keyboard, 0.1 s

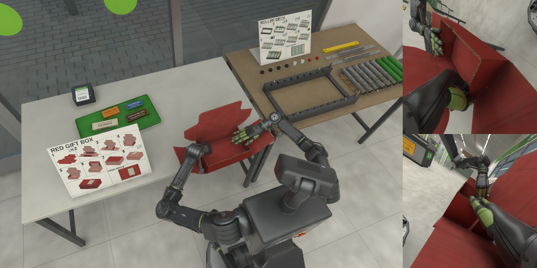R 285 1302 798, -36 90 -25, -85 -43 -31, 30, tips 55 103 76, 27 143 97, 4 154 102, -17 139 104, -40 125 83. L 19 1277 728, -37 84 40, -90 -21 -39, 0, tips 15 -38 124, 19 -51 126, 5 -51 124, -12 -48 122, -28 -49 109. Base. Camera 1319, 2 83 55, 100 -2 0

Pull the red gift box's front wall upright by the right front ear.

R> z2
